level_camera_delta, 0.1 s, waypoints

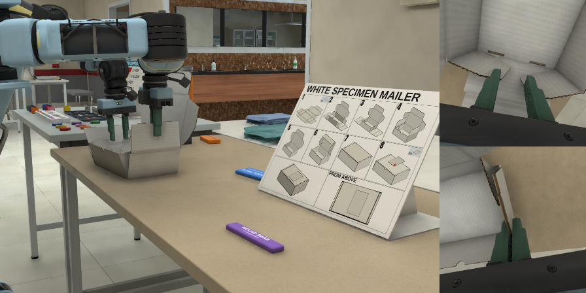R -173 199 1364, 0 100 0, 56 0 -83, 2. L -319 245 1583, 4 100 3, -82 5 -56, 34. Base. Camera 331, 0 17 98, 100 0 0

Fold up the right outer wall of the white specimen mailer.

R500500501501500501498 L500498501489501516509 B500500500
